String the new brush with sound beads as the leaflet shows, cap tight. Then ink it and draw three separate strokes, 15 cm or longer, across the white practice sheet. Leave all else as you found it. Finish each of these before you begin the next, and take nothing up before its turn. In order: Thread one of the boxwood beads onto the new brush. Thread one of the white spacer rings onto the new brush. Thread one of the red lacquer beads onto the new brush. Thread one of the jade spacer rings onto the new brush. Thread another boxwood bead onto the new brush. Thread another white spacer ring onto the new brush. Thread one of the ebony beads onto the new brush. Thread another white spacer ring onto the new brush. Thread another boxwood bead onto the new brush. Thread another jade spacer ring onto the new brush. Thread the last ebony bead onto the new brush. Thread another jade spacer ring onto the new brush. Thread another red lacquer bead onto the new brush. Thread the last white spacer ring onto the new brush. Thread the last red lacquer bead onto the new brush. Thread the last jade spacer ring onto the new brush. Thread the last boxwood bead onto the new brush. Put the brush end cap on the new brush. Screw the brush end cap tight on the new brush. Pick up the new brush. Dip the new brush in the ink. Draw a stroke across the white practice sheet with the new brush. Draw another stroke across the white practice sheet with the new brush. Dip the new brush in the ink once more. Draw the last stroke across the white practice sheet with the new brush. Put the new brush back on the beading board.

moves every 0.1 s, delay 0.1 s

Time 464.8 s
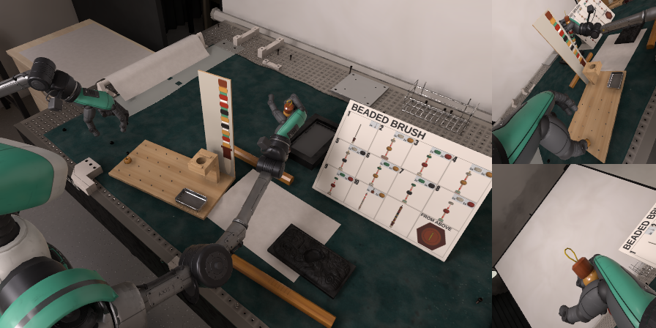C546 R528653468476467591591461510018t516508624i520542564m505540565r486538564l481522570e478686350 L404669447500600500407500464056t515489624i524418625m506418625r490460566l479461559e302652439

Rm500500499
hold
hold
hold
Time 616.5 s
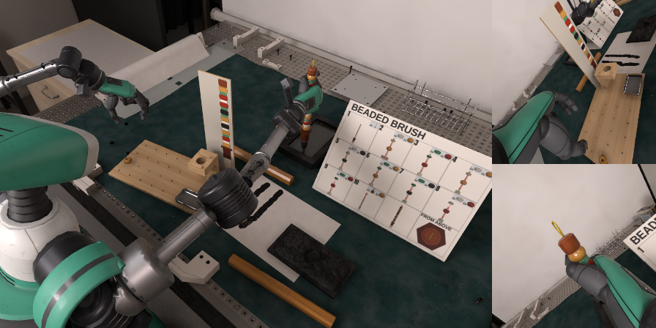C546 R544659489483521596597489520000t552584579i521546576m506539565r490536561l472589609e492642363 L415669460500600500407500464056t515489624i524418625m506418625r490460566l479461559e313651452

hold
hold
hold
hold
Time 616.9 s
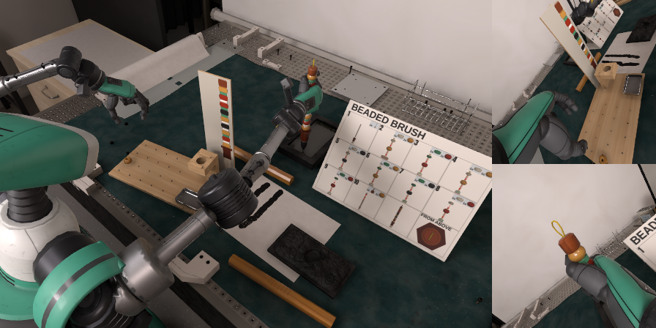C546 R544659489483521596597489520000t552584579i521546576m506539565r490536561l472589609e492642363 L415669460500600500407500464056t515489624i524418625m506418625r490460566l479461559e313651452

hold
hold
hold
hold
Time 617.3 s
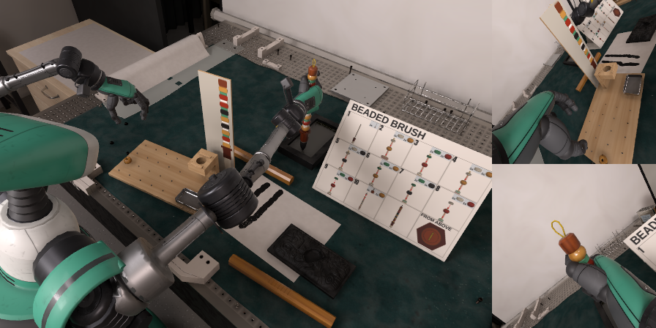C546 R544659489483521596597489520000t552584579i521546576m506539565r490536560l472589609e492642363 L415669460500600500407500464056t515489624i524418625m506418625r490460566l479461559e313651452

Rr500503497
hold
hold
hold
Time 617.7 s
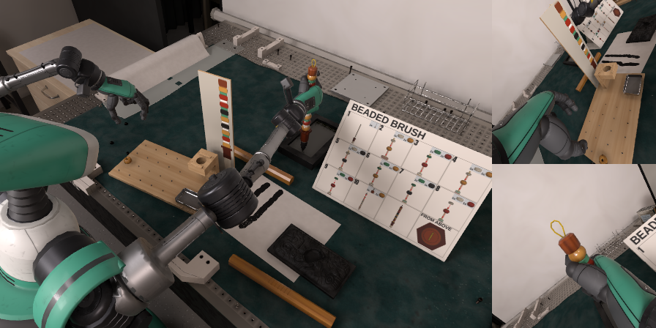C546 R544659489483521596597489520000t552584579i521546575m506539565r490536560l472589609e492642363 L415669460500600500407500464056t515489624i524418625m506418625r490460566l479461559e313651452

hold
hold
hold
hold
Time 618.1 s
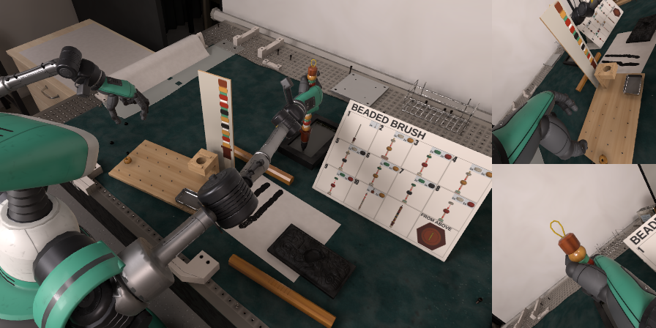C546 R544659489483521596597489520000t552584579i521546576m506540566r490536560l472589609e492642363 L415669460500600500407500464056t515489624i524418625m506418625r490460566l479461559e313651452

hold
hold
hold
hold
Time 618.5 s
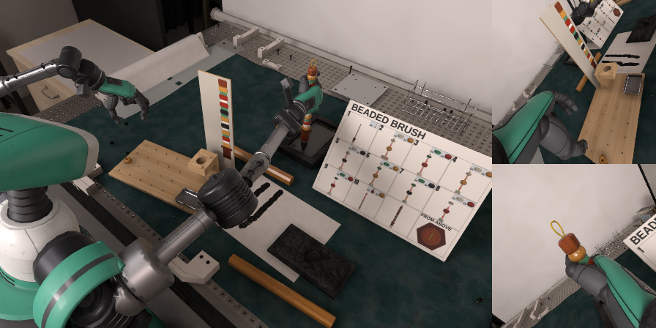C546 R544659489483521596597489520000t551584580i521546576m506540566r490536560l472589609e492642363 L415669460500600500407500464056t515489624i524418625m506418625r490460566l479461559e313651452

hold
hold
hold
hold
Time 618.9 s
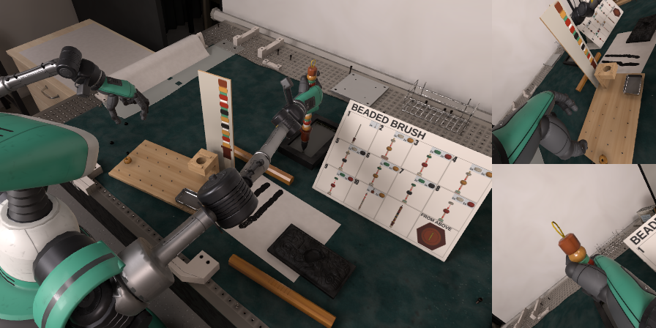C546 R544659489483521596597489520000t552584579i521546576m506540565r490536560l472589609e492642363 L415669460500600500407500464056t515489624i524418625m506418625r490460566l479461559e313651452

hold
hold
hold
hold
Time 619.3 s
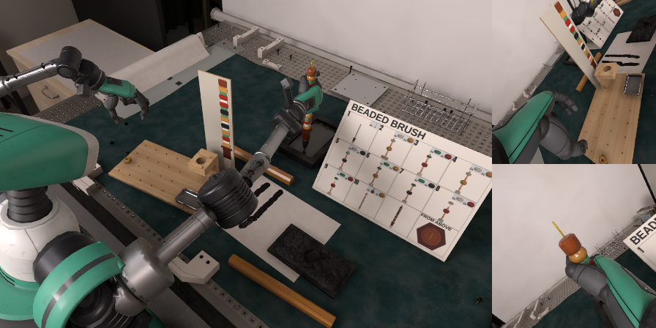C546 R544659489483521596597489520000t552584579i521546576m505540566r490536561l472589609e492642363 L415669460500600500407500464056t515489624i524418625m506418625r490460566l479461559e313651452

hold
hold
hold
hold
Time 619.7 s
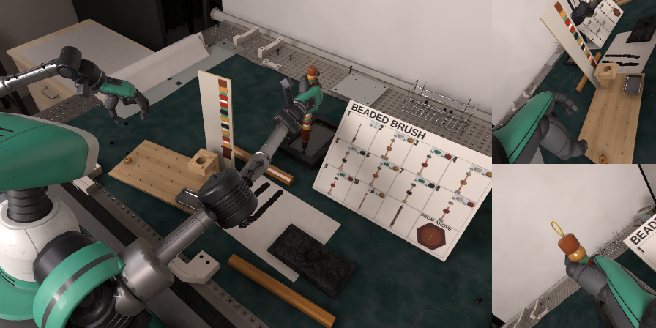C546 R544659489483521596597489520000t552584580i521546576m506539565r490537561l472589609e492642363 L415669460500600500407500464056t515489624i524418625m506418625r490460566l479461559e313651452

hold
hold
hold
hold
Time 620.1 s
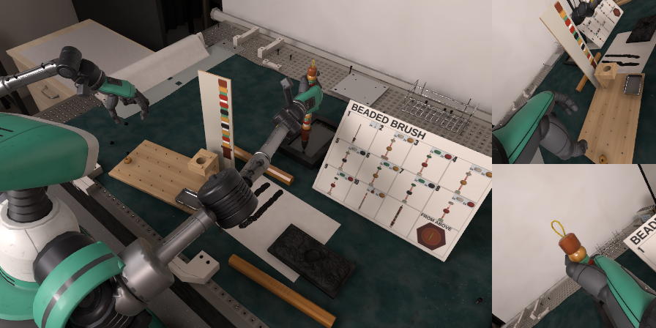C546 R544659489483521596597489520000t552584579i521546575m506539565r490536560l472589609e492642363 L415669460500600500407500464056t515489624i524418625m506418625r490460566l479461559e313651452

hold
hold
hold
hold
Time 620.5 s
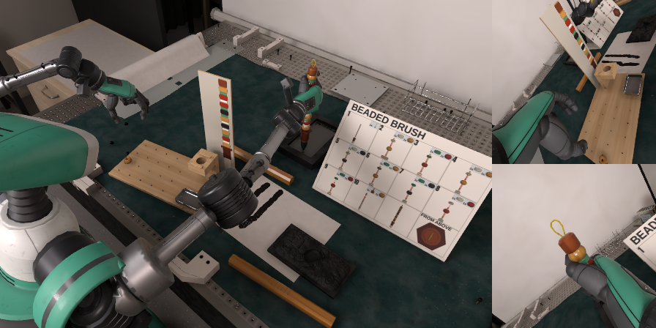C546 R544659489483521596597489520000t552584579i521546576m506539565r490536560l472589609e492642363 L415669460500600500407500464056t515489624i524418625m506418625r490460566l479461559e313651452

hold
hold
hold
hold
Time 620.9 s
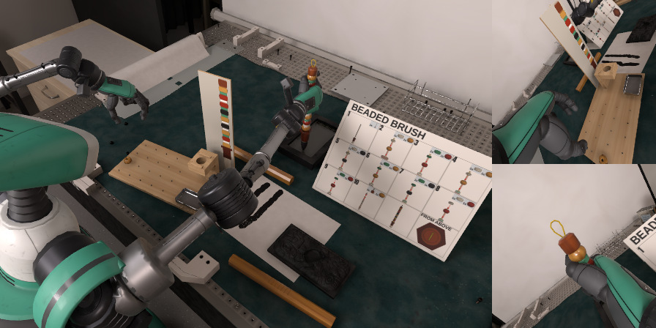C546 R544659489483521596597489520000t552584579i521546575m505539565r490536560l472589609e492642363 L415669460500600500407500464056t515489624i524418625m506418625r490460566l479461559e313651452

hold
hold
R500493499
R501487499
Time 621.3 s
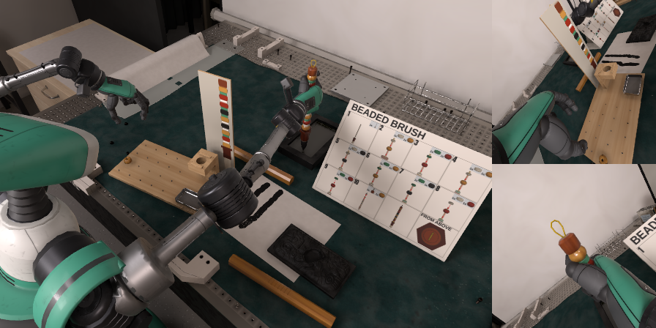C546 R544659489483521596597489520000t552584579i521546576m506539566r490536560l472589609e492642363 L416669460500600500407500464056t515489624i524418625m506418625r490460566l479461559e313651452

R501481500
R501478499
R499473494
R497471488499499500500
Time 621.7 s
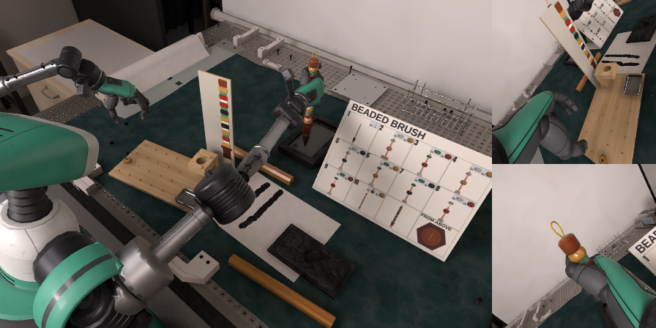C546 R544649488483521596597489520000t552584579i521546576m506539565r490536561l472589609e490637363 L416669460500600500407500464056t515489624i524418625m506418625r490460566l479461559e313651452

R492479480499496500500
R488489473498492500500
R485497470497490500500
R484498470497489500500
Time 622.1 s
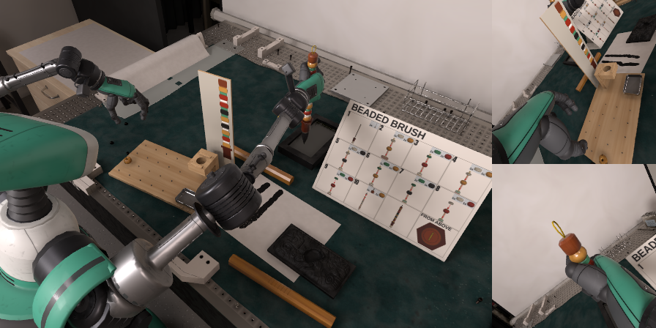C546 R539645479475523594596490528000t552584579i521546576m505539566r490536561l472589609e495629350 L415669460500600500407500464056t515489624i524418625m506418625r490460566l479461559e313651452

R484499469498489501500
R485499467498489501500
R487499465498489500500t498504497
R489499464499489500500t497504496
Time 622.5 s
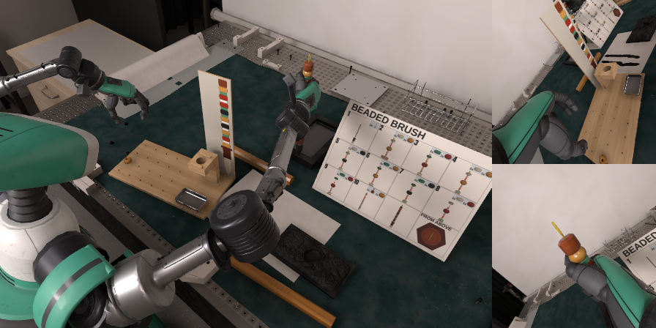C546 R532645464460525588590492543000t552585579i521546575m505540565r490536561l472589609e502631334 L415669460500600500407500464056t515489624i524418625m506418625r490460566l479461559e313651452

R493499462499489500500t498503498
R497501461499489500500t498502498
R499502462499490500500
R500505463499490501500
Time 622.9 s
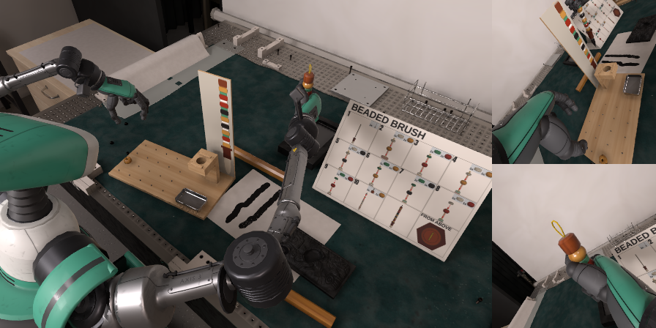C546 R530646449449525582584493555000t553585579i521546575m506540565r490536561l472589609e507639318 L416669460500600500407500464056t515489624i524418625m506418625r490460566l479461559e313651452

R499511467499491500500
R498518471499493500500
R497522479499495500500e503524483
R497522486t498502497e502523487
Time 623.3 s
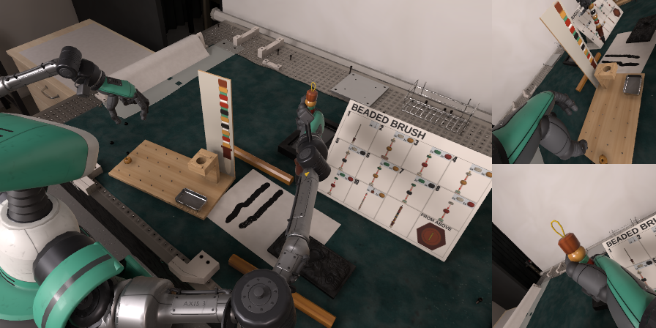C546 R529652439442526577579494561000t553585579i521546576m506539565r490536562l472589609e508648308 L415669460500600500407500464056t515489624i524418625m506418625r490460566l479461559e314651452

R498521493500498500500
R497513496t498502499
R497513497t498501500
R497511497500499500500r500502495
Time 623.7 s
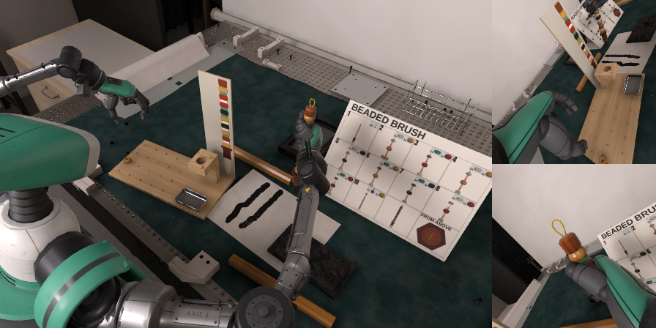C546 R529659437441526577578494562000t552585579i521546576m506539565r490536561l472589609e509654306 L415669460500600500407500464056t515489624i524418625m506418625r490460566l479461559e314651452

R497512495e500511496
R496511494e500511494
R493507491500499500500r500503497e499508491
R489504489499498500500e498505489
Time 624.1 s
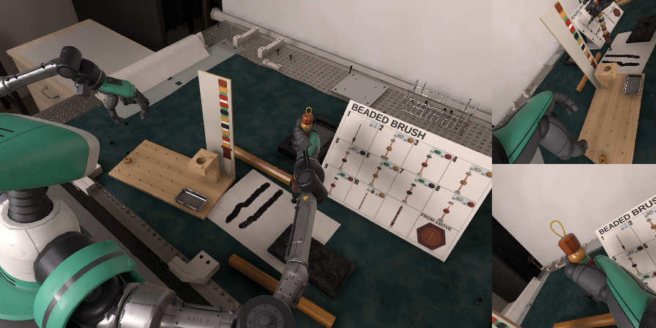C546 R527664434440525576577494563000t552584580i521546575m506539566r490536560l472589609e509658303 L415669460500600500407500464056t515489624i524418625m506418625r490460566l479461559e314652452

R488498488500498499500e497500487
R487499487500498499500t498502498r499503497
R487500486500498500500t498502499
R488499486499498500500
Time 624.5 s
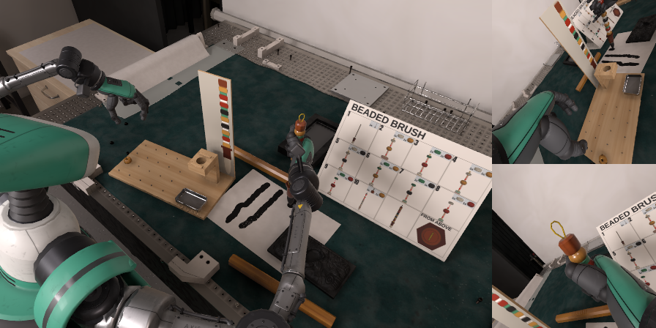C546 R522664429438525575576494565000t552584580i521546575m506539566r490536560l472589609e507659297 L415669460500600500407500464056t515489624i524418625m506418625r490460566l479461559e314651452

R489499486499498500500
R489498487500498500500r500503497
R489499487500498500500t497503496
R488500487500497500500r500502497
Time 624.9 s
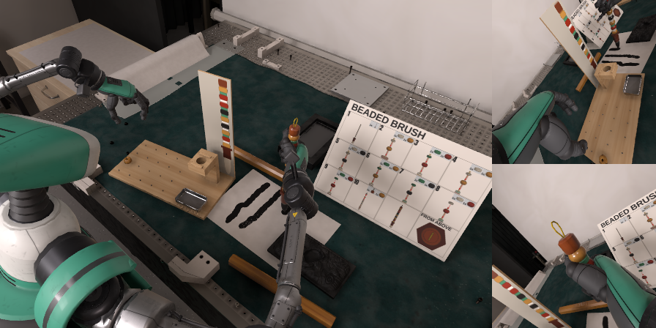C546 R517664423436525573574494567000t552584579i521546576m506539565r490536561l472589609e505659292 L415669460500600500407500464056t515489624i524418625m506418625r490460566l479461559e314651452

R488500486t498502498r500502496
R487499485499498499500t498502498r500503497
R487498486499498499500t498502499
R487498487500498500500
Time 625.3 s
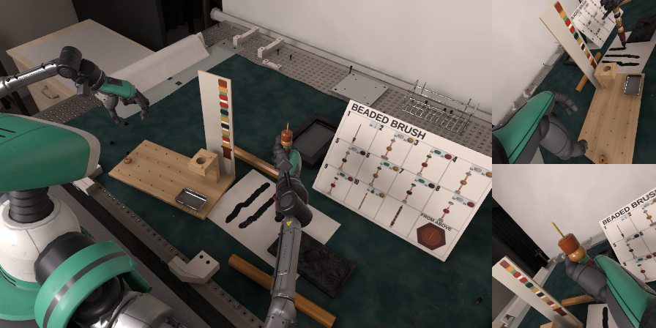C546 R512664418435526571573494569000t552585579i521546576m506539565r490537560l472589609e503659286 L415669460500600500407500464056t515489624i524418625m506418625r490460566l479461559e314651452

R488500487500498500500
R488502486500498500500r499503497
R488501486500498500500t497502498
R489499486500497500500t498502498
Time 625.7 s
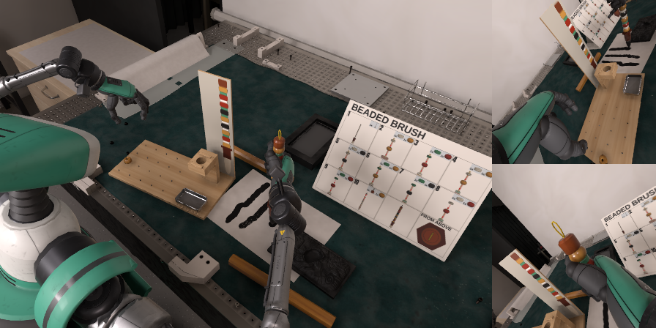C546 R506664412433525570571494570000t552584580i521546576m506539565r490536561l472589609e500660280 L416669460500600500407500464056t515489624i524418625m506418625r490460566l479461559e314651452

R489498487t498503497r500503496
R489499487499498500500
R488499486499498500500t498502499
R488499486
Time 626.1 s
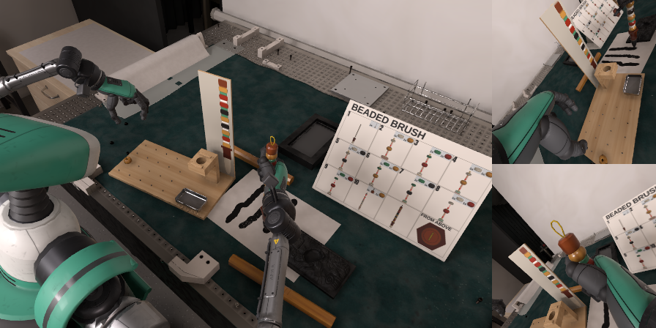C546 R502664407431526568569494572000t553585579i521546576m506539565r490536560l472589609e497660275 L415669460500600500407500464056t515489624i524418625m506418625r490460566l479461559e314651452

R488499487500498500500t497502499r500503497
R488499488500498500500
R488500488500498499500
R489500488500498499500
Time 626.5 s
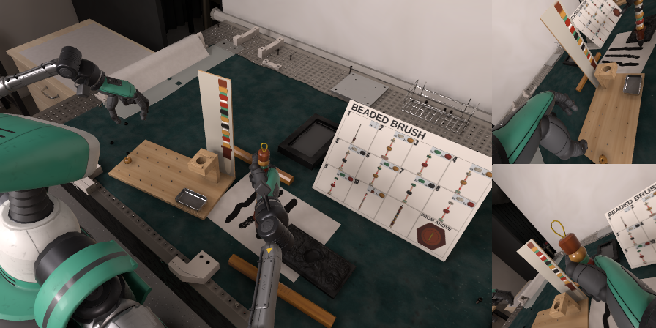C546 R497664402430526566567494574000t552584580i521546576m506539566r490536560l472589609e493661271 L415669460500600500407500464056t515489624i524418625m506418625r490460566l479461559e314651452

R492494490r500502497
R493487492500498500500r500502497
R496481495
R497480497
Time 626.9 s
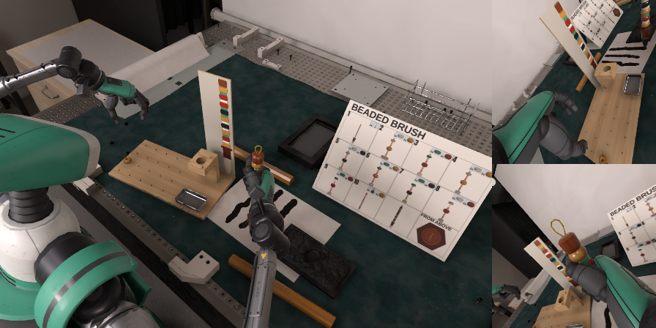C546 R494660398428525565566494575000t552585580i521546576m506539565r490536560l472589609e490660268 L415669460500600500407500464056t515489624i524418625m506418625r490460566l479461559e314651452

R498486499t498502498r500503497
hold
R499498500
hold
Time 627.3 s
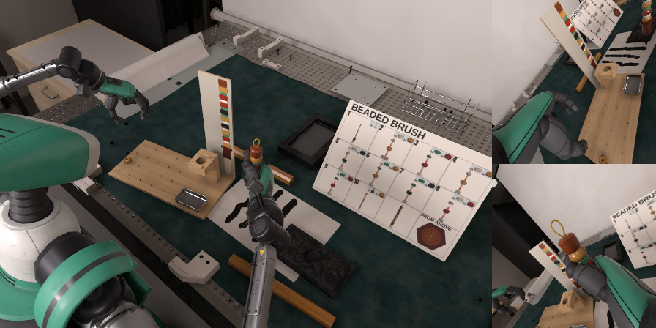C546 R494656398428525565566494575000t553584579i521546576m506539565r490536560l472589609e490660268 L415669460500600500407500464056t515489624i524418625m506418625r490460566l479461559e314651452

R500499500
hold
hold
hold
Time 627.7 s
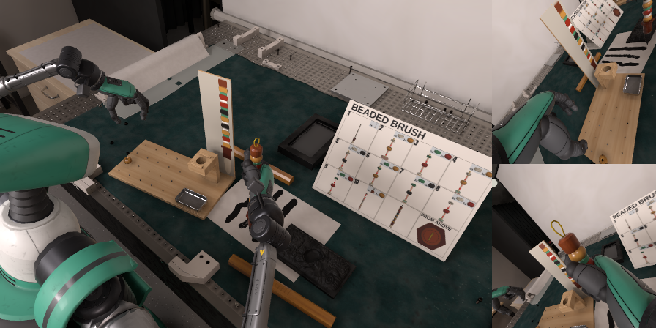C546 R494656398428525565566494575000t552584579i521546576m506540565r490536560l472589609e490660268 L415669460500600500407500464056t515489624i524418625m506418625r490460566l479461559e314651452

hold
Rr500502497
Rr500502497
hold
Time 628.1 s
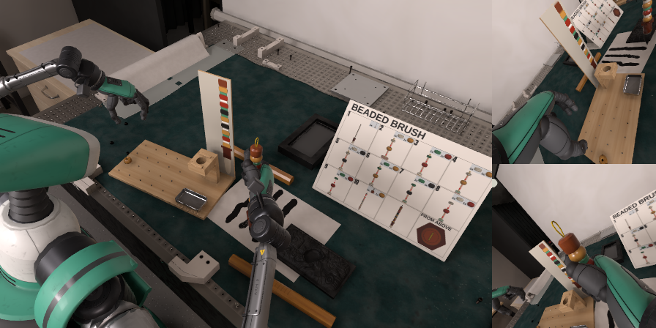C546 R494656398428525565566494575000t552584579i521546576m506539565r490536560l472589609e490660268 L415669460500600500407500464056t515489624i524418625m506418625r490460566l479461559e314651452

hold
Rt498502498r500503497
hold
hold
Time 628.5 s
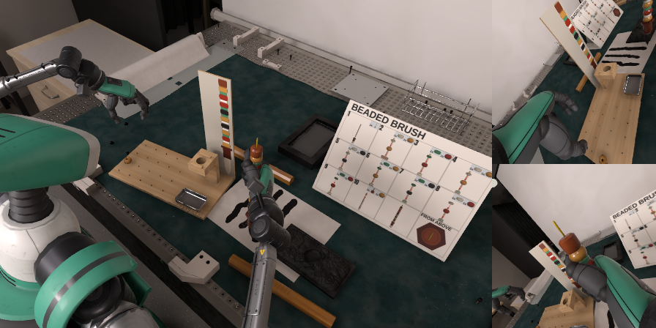C546 R494656398428525565566494575000t552585579i521546575m506539565r490536560l472589609e490660268 L415669460500600500407500464056t515489624i524418625m506418625r490460566l479461559e314651452

hold
Rr500503497
hold
hold
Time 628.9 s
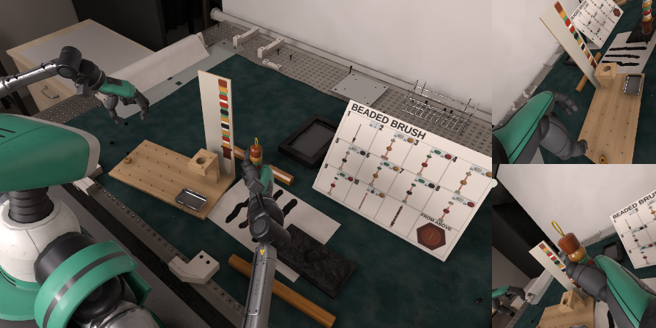C546 R494656398428525565566494575000t552584579i521546576m506540566r490536560l472589609e490660268 L415669460500600500407500464056t515489624i524418625m506418625r490460566l479461559e314651452

Rt498502499
hold
hold
hold
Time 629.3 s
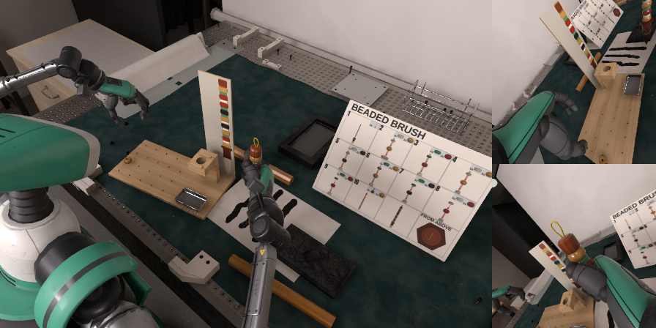C546 R494656398428525565566494575000t552584580i521546576m506539565r490536560l472589609e490660268 L415669460500600500407500464056t515489624i524418625m506418625r490460566l479461559e314651452

hold
hold
hold
hold
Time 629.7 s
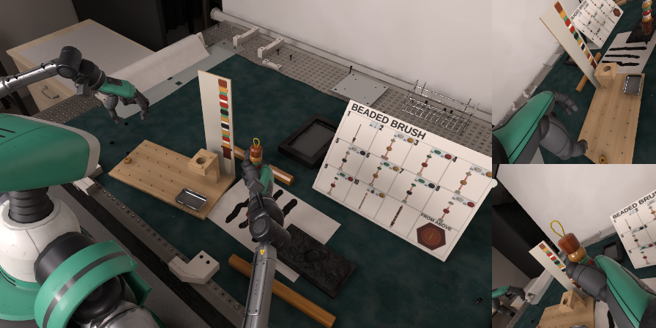C546 R494656398428525565566494575000t553584580i521546576m506540566r490536561l472589609e490660268 L415669460500600500407500464056t515489624i524418625m506418625r490460566l479461559e314651452

hold
hold
hold
hold
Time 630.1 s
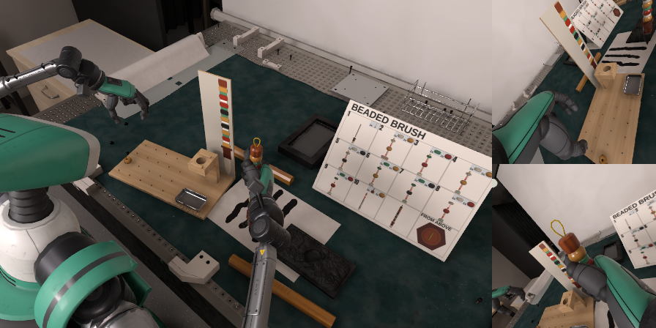C546 R494656398428525565566494575000t553584580i521546575m506539565r490536560l472589609e490660268 L415669460500600500407500464056t515489624i524418625m506418625r490460566l479461559e314651452

Rt498502498r500502497
hold
hold
Rt497503497r500503497
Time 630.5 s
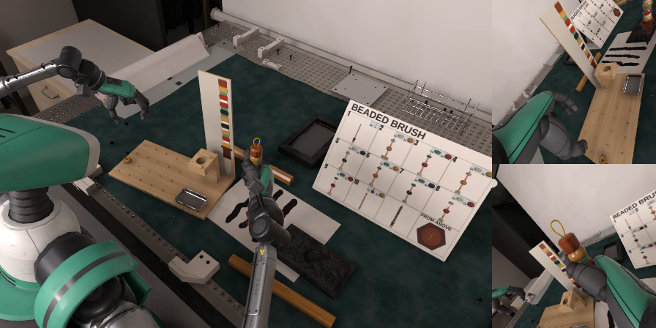C546 R494656398428525565566494575000t553584580i521546576m506539565r490536560l472589609e490660268 L415669460500600500407500464056t515489624i524418625m506418625r490460566l479461559e314651452

Rr500503497
Rt498502498
Rr500503497
hold
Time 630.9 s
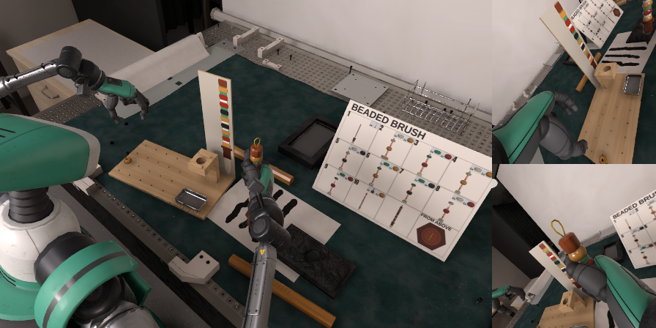C546 R494656398428525565566494575000t553585579i521546576m506540565r490536560l472589609e490660268 L415669460500600500407500464056t515489624i524418625m506418625r490460566l479461559e314651452

hold
hold
hold
hold
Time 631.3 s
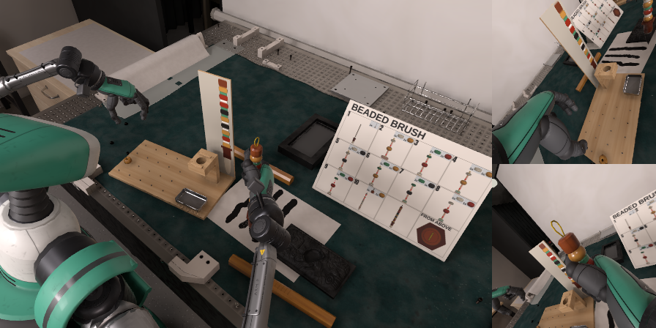C546 R494656398428525565566494575000t553584579i521546575m506539565r490536560l472589609e490660268 L415669460500600500407500464056t515489624i524418625m506418625r490460566l479461559e314651452

hold
Rt497502499
hold
Rt498502498
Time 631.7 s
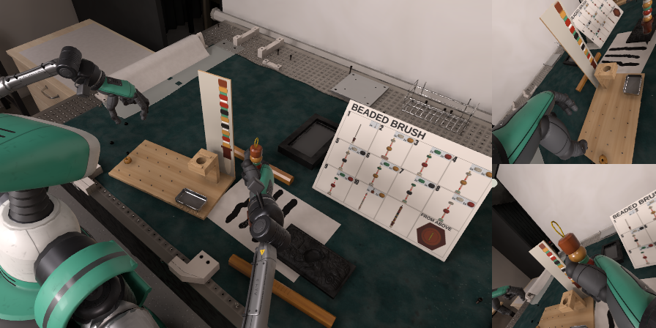C546 R494656398428525565566494575000t552584580i521546575m506539565r490536560l472589609e490660268 L415669460500600500407500464056t515489624i524418625m506418625r490460566l479461559e314651452

Rt498502498
hold
hold
hold
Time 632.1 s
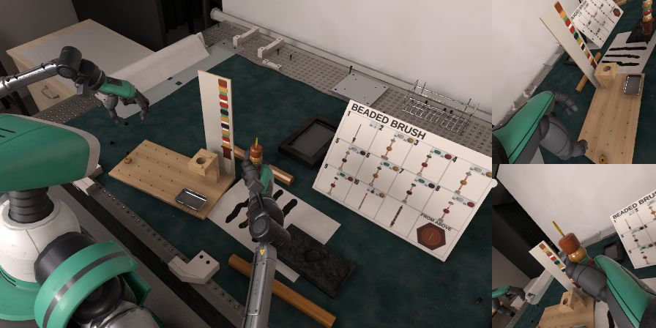C546 R494656398428525565566494575000t552584580i521546576m506539565r490536560l472589609e490660268 L415669460500600500407500464056t515489624i524418625m506418625r490460566l479461559e314651452

hold
Rr500503497
hold
hold
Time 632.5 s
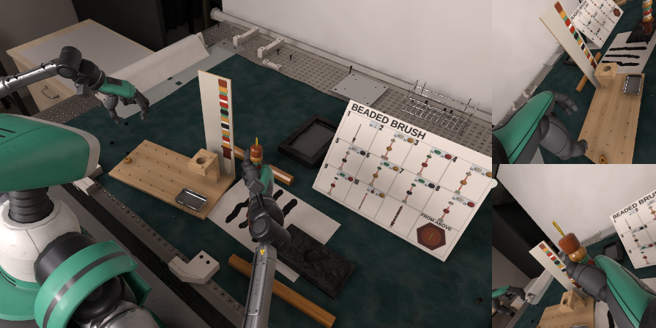C546 R494656398428525565566494575000t552584580i521546576m506540565r490536560l472589609e490660268 L415669460500600500407500464056t515489624i524418625m506418625r490460566l479461559e314651452

hold
Rt498502498
hold
hold
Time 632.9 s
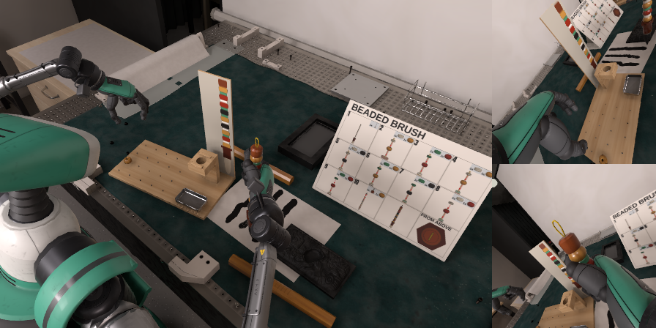C546 R494656398428525565566494575000t552584579i521546576m506540565r490536560l472589609e490660268 L415669460500600500407500464056t515489624i524418625m506418625r490460566l479461559e314651452

hold
hold
hold
hold
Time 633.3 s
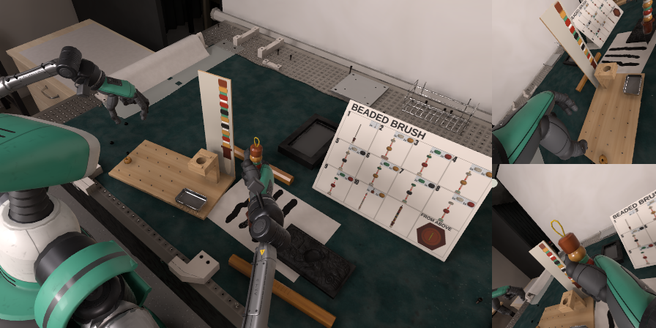C546 R494656398428525565566494575000t553584579i521546576m506539566r490536561l472589609e490660268 L415669460500600500407500464056t515489624i524418625m506418625r490460566l479461559e314651452

hold
hold
hold
hold
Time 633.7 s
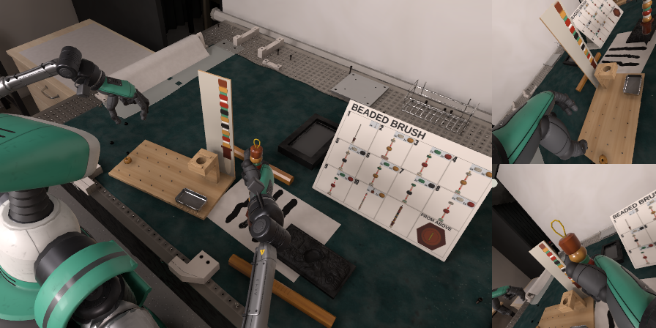C546 R494656398428525565566494575000t553584579i521546575m506539566r490536560l472589609e490660268 L415669460500600500407500464056t515489624i524418625m506418625r490460566l479461559e314651452

hold
hold
hold
hold
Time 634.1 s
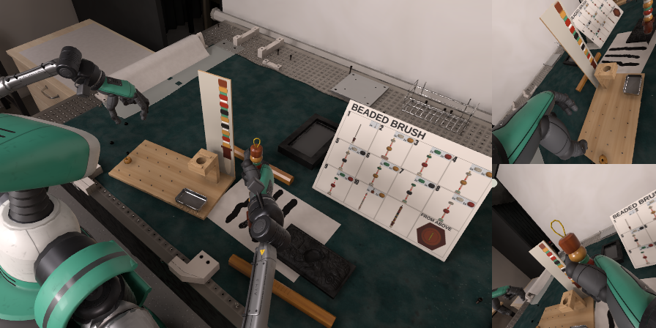C546 R494656398428525565566494575000t552584579i521546575m506539565r490536560l472589609e490660268 L415669460500600500407500464056t515489624i524418625m506418625r490460566l479461559e314651452

hold
hold
hold
hold
